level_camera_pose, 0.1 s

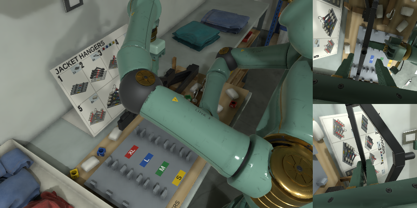R -21 643 694, -84 6 54, -5 -100 4, 8. L -34 513 691, 0 100 0, 84 0 -54, 50. Base. Camera 807, 0 69 72, 100 1 0
R495661423416506554495400504008 L491628423500600500584500446050 B500500500

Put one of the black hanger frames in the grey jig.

R494661421416500554500400500000 L492628423500600500584500446050
